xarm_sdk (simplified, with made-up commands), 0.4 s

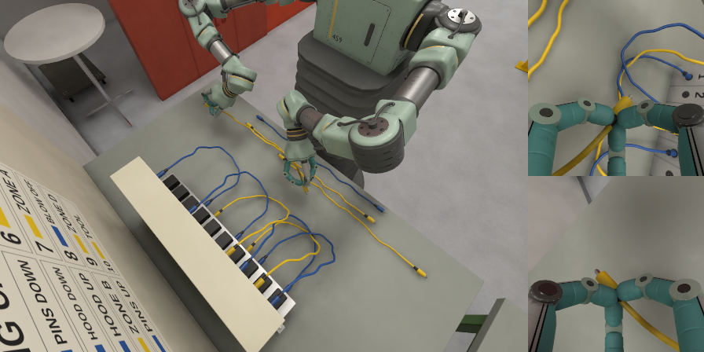R 424 -341 93, 27 -60 -76, -32 69 -66, 3, tips 0 -7 129, 10 4 133, -10 3 133. L 442 150 124, 34 56 -75, 39 64 66, 6, tips 0 10 131, 11 -5 133, -10 -5 133. Base. Camera 762 331 839, -31 -36 -88, -71 70 -3
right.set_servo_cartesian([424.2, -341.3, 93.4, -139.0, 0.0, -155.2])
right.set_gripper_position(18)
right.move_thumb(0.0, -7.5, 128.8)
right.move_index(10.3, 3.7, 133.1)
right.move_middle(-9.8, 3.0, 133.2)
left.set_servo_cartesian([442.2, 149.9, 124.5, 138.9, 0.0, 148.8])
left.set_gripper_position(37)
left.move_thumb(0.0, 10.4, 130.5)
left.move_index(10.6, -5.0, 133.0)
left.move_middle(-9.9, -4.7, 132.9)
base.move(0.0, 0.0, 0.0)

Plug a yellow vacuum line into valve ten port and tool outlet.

right.set_servo_cartesian([476.5, -289.7, 136.9, -139.6, 0.0, -119.9])
right.set_gripper_position(0)
right.move_thumb(0.0, -6.8, 128.6)
right.move_index(-0.4, 0.3, 125.7)
right.move_middle(1.1, -0.5, 125.5)
left.set_servo_cartesian([487.4, 99.3, 205.3, 139.9, 0.0, 118.6])
left.set_gripper_position(0)
left.move_thumb(0.0, 8.2, 129.3)
left.move_index(2.8, -1.7, 127.9)
left.move_middle(-3.0, -1.5, 127.7)
